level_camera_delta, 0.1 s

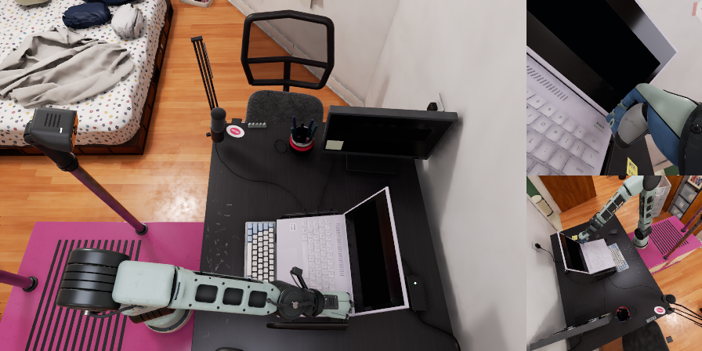R 182 992 122, 34 94 -1, 94 -34 -1, 0, tips 18 37 68, 14 40 105, 5 37 62, -9 34 55, -19 33 50. Camera 1196, -3 88 47, 100 4 0

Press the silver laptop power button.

R501503500500500499500t501500501i500500500m500500500r500500500l500500500
